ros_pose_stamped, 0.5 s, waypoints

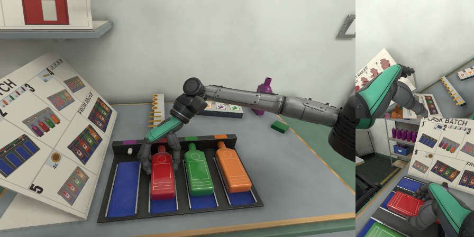R 434 0 53, -47 -2 -88, -4 100 0, 52, tips 14 13 124, 21 80 125, 4 80 125, -12 80 121, -27 78 109. L 560 80 482, 22 0 -98, -98 0 -22, 96, tips 15 12 123, 21 -106 124, 4 -106 125, -13 -107 122, -28 -104 102. Base. Head -6 29. Camera 154 -9 424, 80 -9 -60, -10 -99 1
right_pose: {position: {x: 0.4343, y: 0.0003, z: 0.0527}, orientation: {x: 0.019, y: -0.970, z: 0.005, w: 0.243}}
right_gripper: {position: 0.0522}
right_thumb: {thumb_x: 0.0144, thumb_y: 0.0130, thumb_z: 0.1242}
right_index: {index_x: 0.0206, index_y: 0.0803, index_z: 0.1253}
right_middle: {middle_x: 0.0039, middle_y: 0.0802, middle_z: 0.1255}
right_ring: {ring_x: -0.0123, ring_y: 0.0798, ring_z: 0.1214}
right_little: {little_x: -0.0274, little_y: 0.0785, little_z: 0.1088}
left_pose: {position: {x: 0.5600, y: 0.0800, z: 0.4820}, orientation: {x: -0.702, y: 0.704, z: -0.077, w: 0.078}}
left_gripper: {position: 0.0960}
left_thumb: {thumb_x: 0.0150, thumb_y: 0.0120, thumb_z: 0.1231}
left_index: {index_x: 0.0211, index_y: -0.1057, index_z: 0.1242}
left_middle: {middle_x: 0.0040, middle_y: -0.1062, middle_z: 0.1253}
left_ring: {ring_x: -0.0125, ring_y: -0.1069, ring_z: 0.1215}
left_little: {little_x: -0.0281, little_y: -0.1044, little_z: 0.1022}
base: {forward: 0.0000, left: 0.0000, turn_left: 0.000}
head: {pan: -0.101, tilt: 0.501}

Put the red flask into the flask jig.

right_pose: {position: {x: 0.4374, y: 0.0004, z: 0.0520}, orientation: {x: 0.014, y: -0.970, z: 0.008, w: 0.243}}
right_gripper: {position: 0.0375}
right_thumb: {thumb_x: 0.0135, thumb_y: 0.0445, thumb_z: 0.1167}
right_index: {index_x: 0.0202, index_y: 0.0633, index_z: 0.1223}
right_middle: {middle_x: 0.0038, middle_y: 0.0715, middle_z: 0.1232}
right_ring: {ring_x: -0.0125, ring_y: 0.0767, ring_z: 0.1215}
right_little: {little_x: -0.0274, little_y: 0.0769, little_z: 0.1091}
left_pose: {position: {x: 0.5598, y: 0.0801, z: 0.4819}, orientation: {x: -0.700, y: 0.705, z: -0.077, w: 0.078}}
base: {forward: 0.0004, left: 0.0000, turn_left: 0.000}
